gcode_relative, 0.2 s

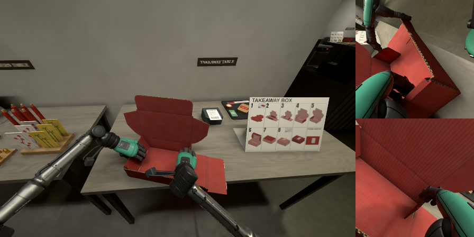R 405 -53 850, 15 -4 -99, 96 -22 16, 96, tips 15 -26 114, 21 119 115, 4 121 117, -12 121 113, -28 117 92. L 492 170 823, 23 -6 -97, 24 97 0, 44, tips 15 -17 125, 21 -77 125, 4 -76 125, -13 -74 122, -27 -77 109. Base. Head -5 35. Camera 117 -7 1368, 77 -7 -63, -9 -100 1

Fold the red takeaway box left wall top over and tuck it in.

T2 G91 G1 X0.0 Y0.0 Z0.0 A0.0 B0.0 C0.0 S46.5
T2 M100 (thumb) 0.0 -1.1 0.0
T2 M100 (index) 0.0 1.5 0.0
T2 M100 (little) -1.0 -0.7 -0.5
